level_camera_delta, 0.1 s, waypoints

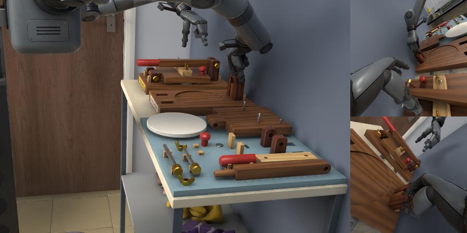R 236 331 1329, 24 97 9, -21 -4 98, 17, tips 17 29 123, 25 62 125, 6 63 124, -13 42 56. L 97 267 1583, 16 98 -14, -72 21 66, 71, tips 17 13 122, 29 -106 124, 6 -44 75, -13 -40 67. Base. Camera 1246, 2 34 94, 100 -6 0

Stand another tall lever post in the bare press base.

R500501500500500500504t500498500i500503500m500503500r500500500 L501500500500499501499t500500500i500500500m500500500r500500500 B500500500
